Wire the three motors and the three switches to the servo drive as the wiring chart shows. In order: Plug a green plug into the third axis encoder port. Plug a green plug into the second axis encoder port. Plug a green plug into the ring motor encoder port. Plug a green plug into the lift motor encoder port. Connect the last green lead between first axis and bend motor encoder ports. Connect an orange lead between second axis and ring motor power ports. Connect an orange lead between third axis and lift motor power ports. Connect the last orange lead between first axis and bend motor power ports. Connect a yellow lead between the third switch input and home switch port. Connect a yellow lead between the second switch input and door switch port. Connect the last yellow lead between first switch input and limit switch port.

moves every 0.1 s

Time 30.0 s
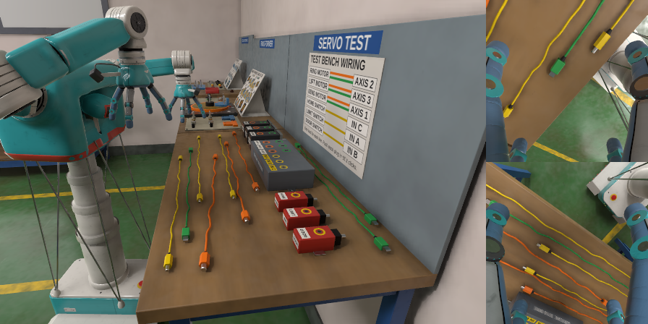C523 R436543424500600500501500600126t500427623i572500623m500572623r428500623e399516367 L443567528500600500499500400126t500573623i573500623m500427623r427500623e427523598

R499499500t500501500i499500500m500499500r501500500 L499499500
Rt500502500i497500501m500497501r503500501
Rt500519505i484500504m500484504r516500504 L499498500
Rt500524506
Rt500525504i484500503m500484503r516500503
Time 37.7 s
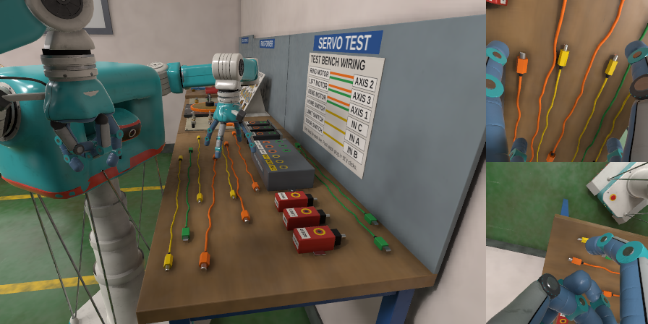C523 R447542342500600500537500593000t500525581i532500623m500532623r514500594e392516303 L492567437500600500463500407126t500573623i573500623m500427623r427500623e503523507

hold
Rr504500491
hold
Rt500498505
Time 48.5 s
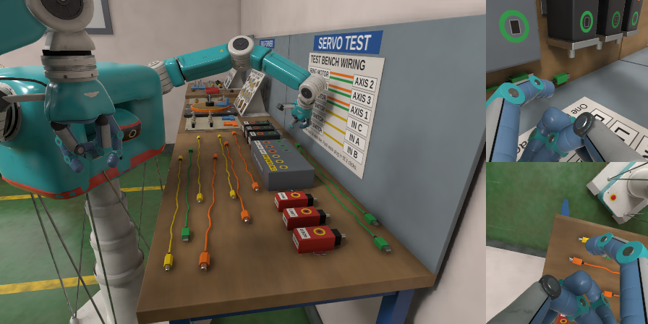C523 R447542342500600500537500593000t500526580i532500623m500532623r514500593e392516303 L554572521491573568423452542000t500475580i525500623m500475623r515500595e499508519

L501502503
L501503503
L502503502
L502503502500499499500
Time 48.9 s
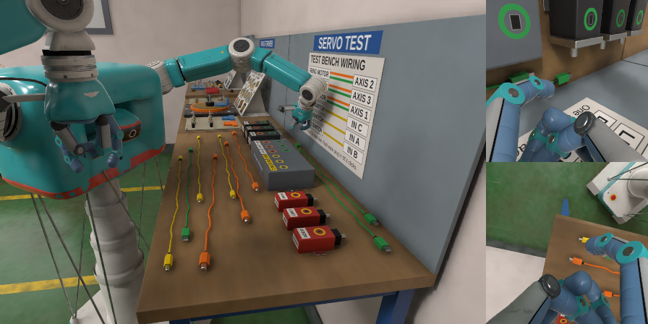C523 R447542342500600500537500593000t500526580i532500623m500532623r514500593e392516303 L555574522491574567422453541000t500475580i525500623m500475623r515500594e500509519

L501503503
L501503503
Rt500498505 L502502503
L502502502500499499500
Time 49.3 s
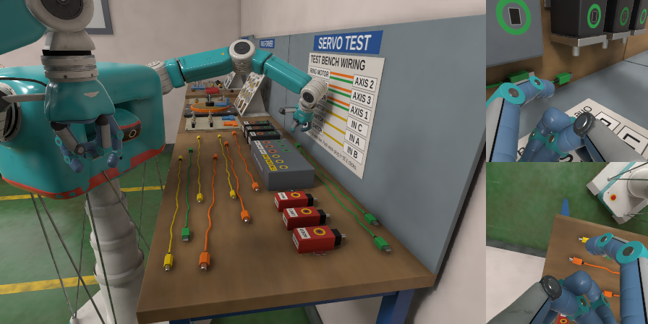C523 R447542342500600500537500593000t500526579i532500623m500532623r514500593e392516303 L556576523491574567421454540000t500475580i525500623m500475623r515500595e500511519

Rt500498506 L501503503e501501497
L501503503
L501502503
L501503503
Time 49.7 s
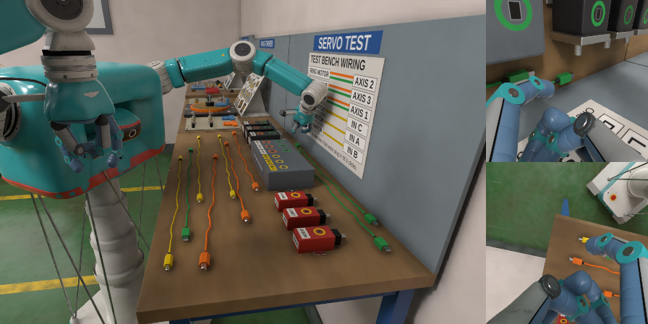C523 R447542342500600500537500593000t500526580i532500623m500532623r514500593e392516303 L557578524491574567421454540000t500475580i525500623m500475623r515500594e500512518

L502503502500499499500
L501503502
L501503502
L501503502499499500500
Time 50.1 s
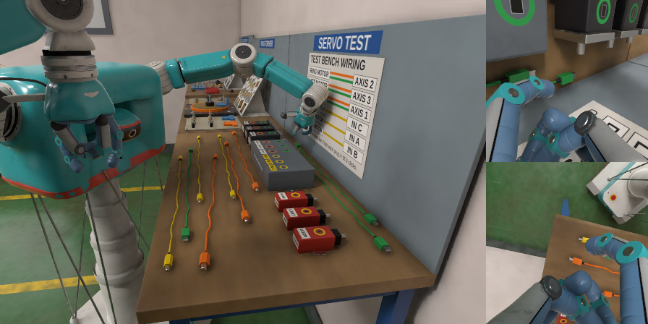C523 R447542342500600500537500593000t500526579i532500623m500532623r514500593e392516303 L558580525491574567420455539000t500475580i525500623m500475623r515500594e501514518

Rt500497505 L501504502
L501503502500500499500
L501503502
Rt500498506 L500503502
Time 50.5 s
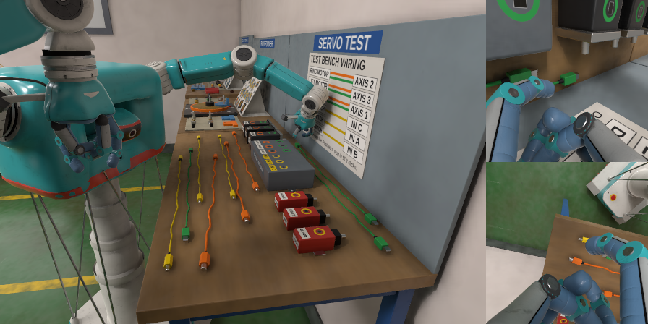C523 R447542342500600500537500593000t500525579i532500623m500532623r514500593e392516303 L558583526491574567419455539000t500475580i525500623m500475623r515500594e501515517

L501503502500499500500
L501503502
L500503501
L500503501
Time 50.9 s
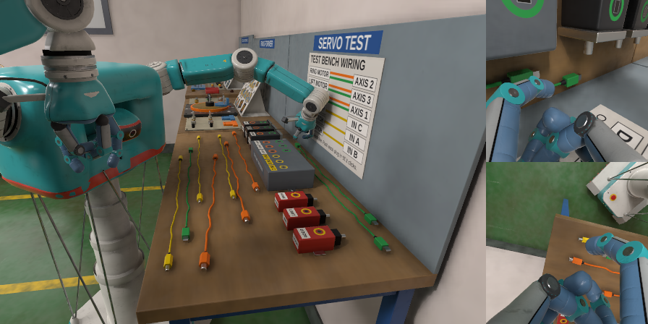C523 R447542342500600500537500593000t500525579i532500623m500532623r514500593e392516303 L559585526490574566419455538000t500475580i525500623m500475623r515500594e502518517

L499504501
L499504501
L500504501500500499500
L500503501r504500492
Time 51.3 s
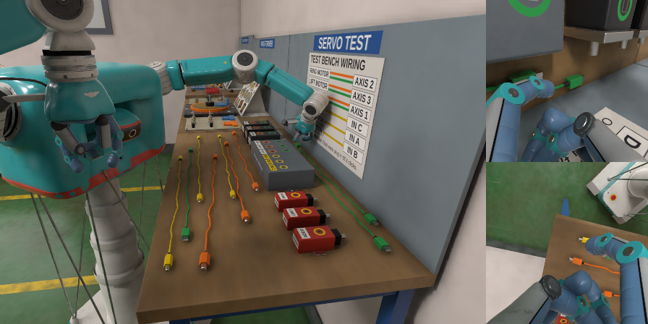C523 R447542342500600500537500593000t500526579i532500623m500532623r514500593e392516303 L559588527491574566419456538000t500475579i525500623m500475623r515500594e502519516

L499503501
L499504501
L500504500
L500504500
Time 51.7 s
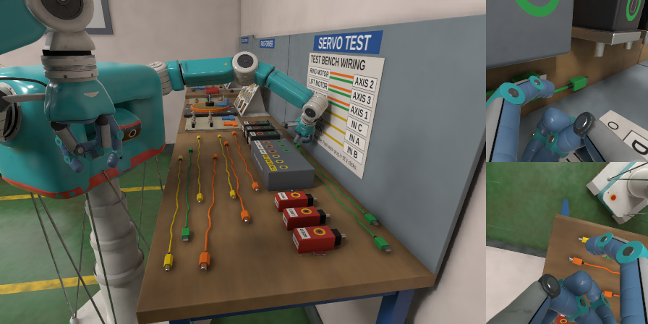C523 R447542342500600500537500593000t500526579i532500623m500532623r515500593e392516303 L559590527491574566419456538000t500475580i525500623m500475623r515500594e502521516

L499504500
L499504501
L500503500
L500503500
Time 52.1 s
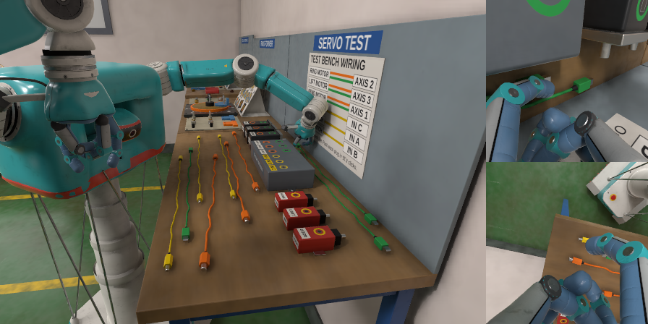C523 R447542342500600500537500593000t500525579i532500623m500532623r514500593e392516303 L559593527491574566419456538000t500475580i525500623m500475623r515500594e502523516

Rt500498506 L499504500
L499504500
L499504500
Rt500498506 L499504500
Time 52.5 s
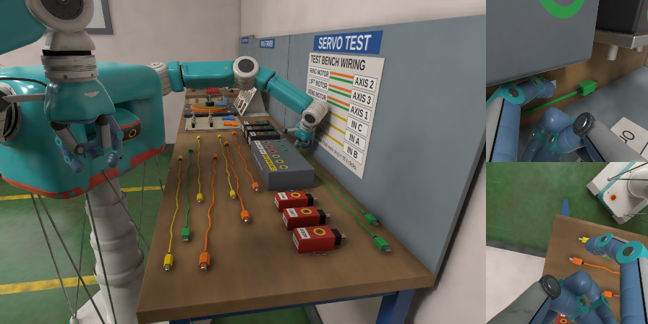C523 R447542342500600500537500593000t500526579i532500623m500532623r514500593e392516303 L559595527491574566419456538000t500475580i525500623m500475623r515500594e503525515

L499504500
L499502501
L499501501
hold
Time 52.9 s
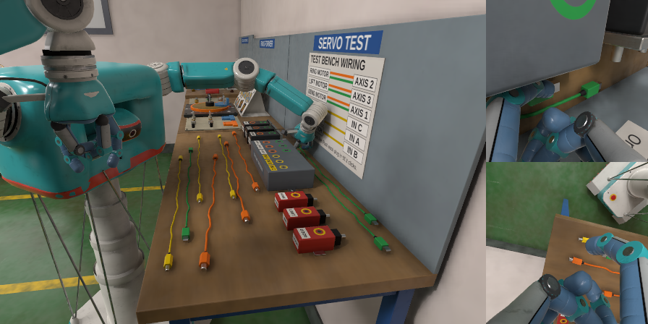C523 R447542342500600500537500593000t500526579i532500623m500532623r514500593e392516303 L559597527491574566419456538000t500475580i525500623m500475623r515500594e503526515

hold
hold
hold
L499500501
